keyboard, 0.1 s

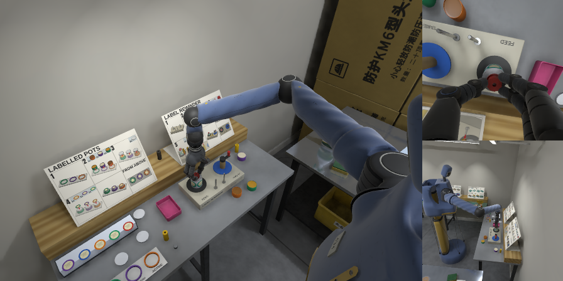R -74 1013 904, 0 100 1, -66 1 -75, 20, tips 0 -21 177, 15 21 179, -15 23 178. Base. Camera 1155, 0 66 75, 100 0 0

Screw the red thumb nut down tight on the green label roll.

> d1 e10 x15
